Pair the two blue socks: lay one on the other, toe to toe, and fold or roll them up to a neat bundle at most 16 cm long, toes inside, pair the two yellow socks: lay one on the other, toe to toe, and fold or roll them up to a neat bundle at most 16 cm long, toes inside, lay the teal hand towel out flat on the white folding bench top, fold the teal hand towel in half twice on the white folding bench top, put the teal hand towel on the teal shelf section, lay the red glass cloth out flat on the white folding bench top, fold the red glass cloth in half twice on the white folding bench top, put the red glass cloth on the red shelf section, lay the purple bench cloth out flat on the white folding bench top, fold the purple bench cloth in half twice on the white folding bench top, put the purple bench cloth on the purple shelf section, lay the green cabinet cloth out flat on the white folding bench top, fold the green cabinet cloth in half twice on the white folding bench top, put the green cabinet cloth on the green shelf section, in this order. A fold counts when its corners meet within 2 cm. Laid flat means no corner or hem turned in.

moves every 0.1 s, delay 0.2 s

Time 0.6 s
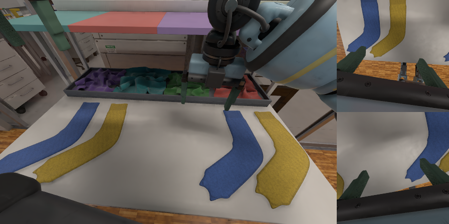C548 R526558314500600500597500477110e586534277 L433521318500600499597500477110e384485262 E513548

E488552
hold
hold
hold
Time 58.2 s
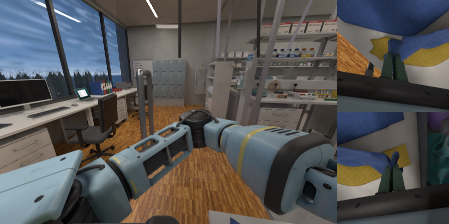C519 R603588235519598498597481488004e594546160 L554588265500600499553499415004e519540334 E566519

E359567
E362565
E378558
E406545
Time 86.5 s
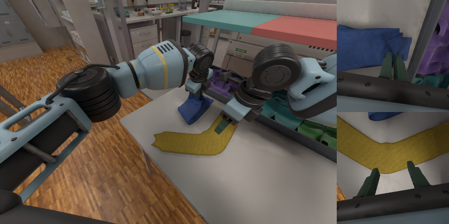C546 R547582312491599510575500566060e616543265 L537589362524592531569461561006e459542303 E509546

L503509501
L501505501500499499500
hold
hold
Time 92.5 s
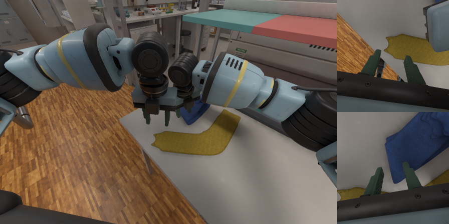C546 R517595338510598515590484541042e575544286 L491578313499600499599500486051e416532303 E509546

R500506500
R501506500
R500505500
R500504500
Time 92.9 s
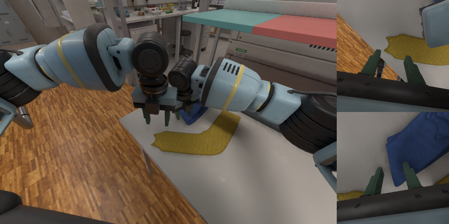C546 R517598338510598516590484541042e574546286 L491578313499600499599500486051e416532303 E509546

hold
R500501500
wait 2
R501501501500500500494
R502501501500500500488
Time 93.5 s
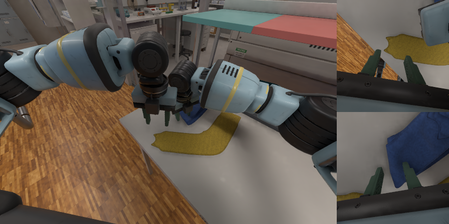C546 R517599338510598516590484541042e574547285 L491578313499600499599500486051e416532303 E509546

R503501501
R502501501500500501494
R502501501
R502501501500500500493
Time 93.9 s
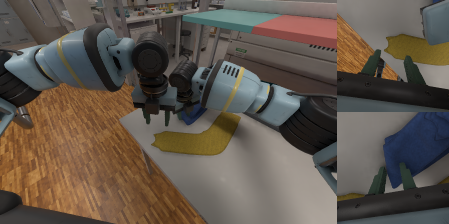C546 R517599339510598516590484541024e575547285 L491578313499600499599500486051e416532303 E509546

R502501501
R502501501500500500493
R503501501
R503501501500500500496
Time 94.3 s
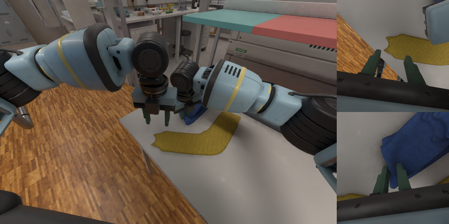C546 R518599339510598516590484541012e576547285 L491578313499600499599500486051e416532303 E509546

R503502502
R502502502
R502502501
R503502501
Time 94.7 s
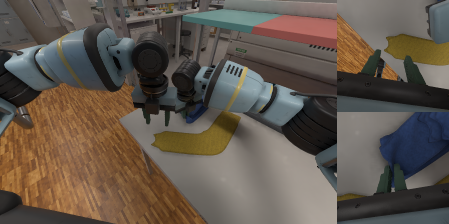C546 R519599340510598516590484541008e576547285 L491578313499600499599500486051e416532303 E509546

hold
hold
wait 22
R501499501
R502495502500499501500e502494500
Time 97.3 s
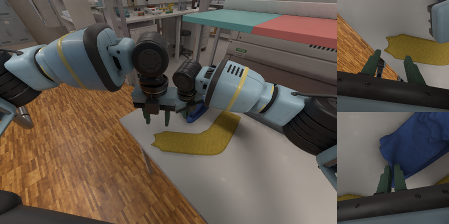C546 R520599340510598516590485541008e577547285 L491578313499600499599500486051e416532303 E509546

R503489504501498501500
R504485505502498501500
R504483505502497501500
R505482506501496502500
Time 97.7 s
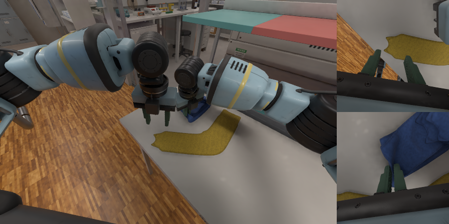C546 R521596341508598517589485542007e578545285 L491578313499600499599500486051e416532303 E509546

R507482509502493502500
R510483512503490502500
R512485515503488502500
R514486517502486501500
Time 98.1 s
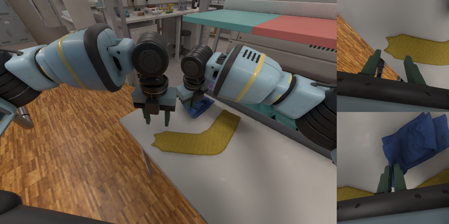C546 R523588344504598520586486549007e580542284 L491578313499600499599500486051e416532303 E509546

R516490519502486500500
R516494519502486499500
R515496520502487499500
R515498520502488499500
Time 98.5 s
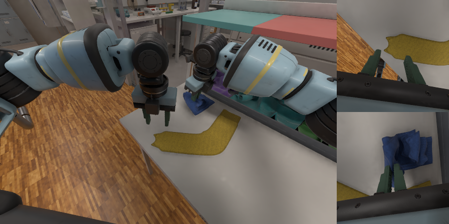C546 R530583352499597524575485565007e584540283 L491578313499600499599500486051e416532303 E509546

R515502519501489500500
R515505518500490502500e499501500
R513509515499491504500e498502501
R511511513498493504500e495505501
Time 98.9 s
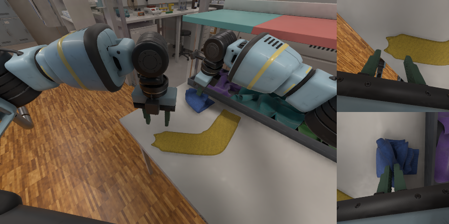C546 R536583360495597525562484577007e583540283 L491578313499600499599500486051e416532303 E509546

R508513510497495504500
R506514507497496503500
R505515506497497502500
R503514505498497502500
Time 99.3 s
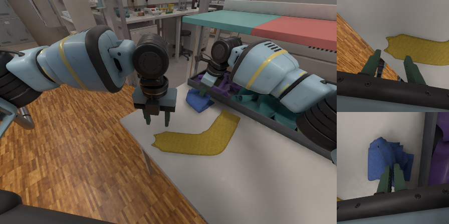C546 R541589365487597520555490583007e581543284 L491579313499600499599500486051e416532303 E509546

R502512503499498501500
R501509501499499501500
R501504501
hold
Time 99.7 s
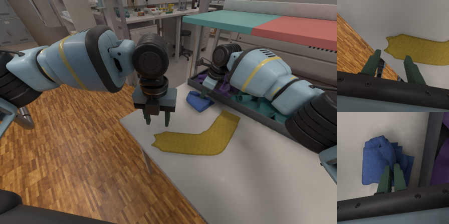C546 R542594367484597517552494585007e578545285 L491579313499600499599500486051e416532303 E509546

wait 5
R500501500
hold
R500501500500500500505
R501501501
R502501503500500500505
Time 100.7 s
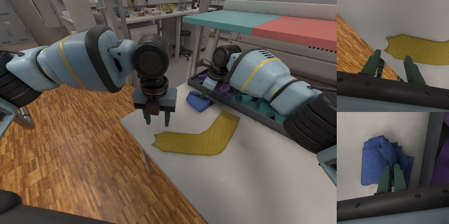C546 R542595367483597516552495585007e577546285 L491579313499600499599500486051e416532303 E509546

R502500504
R502500505500500500509
R502500504
R501500503
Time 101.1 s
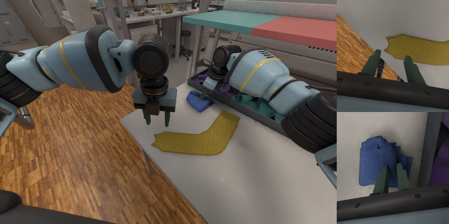C546 R543595368483597516552495585017e576546285 L491579313499600499599500486051e416532303 E509546

R501498502501500499500
R500495501502500499500
R500492500504501499500
R501490500505501499505
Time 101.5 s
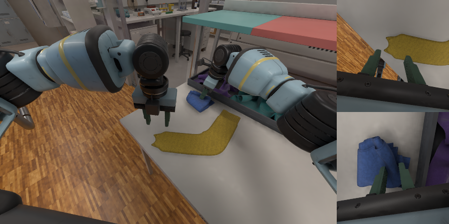C546 R543595369484597517552494585026e574545286 L491579313499600499599500486051e416532303 E509546

R501489499504501498500
R500489497503502498505
R501491492502503498500
R505492485502504497504
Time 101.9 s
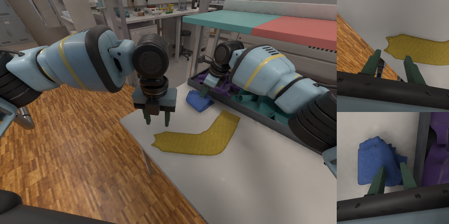C546 R544591369486596523553488584031e579544285 L491579313499600499599500486051e416532303 E509546

R508493477501506497500e530494491
R510493473500507497504
R512495471499507497500
R514496472498506497500
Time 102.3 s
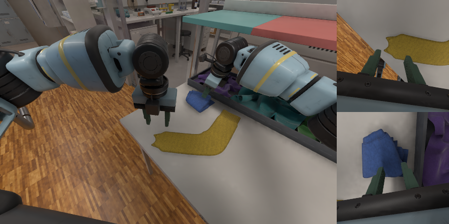C546 R545587363491596526557483580036e589542282 L491579313500600499599500486051e416532303 E509546

R516501474497505498500
R518504476496505500505
R519507475495506501500
R520507475495506502503
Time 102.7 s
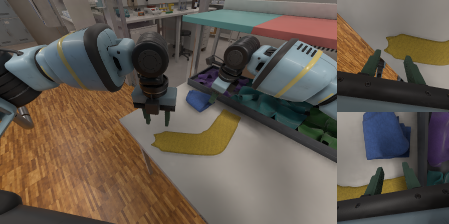C546 R551585351498597525564482575040e600541277 L491578313500600499599500486051e416532303 E509546

R519508476495505502500
R517508478495504502500
R512506484496503502500e513500490
R508504490497502502500
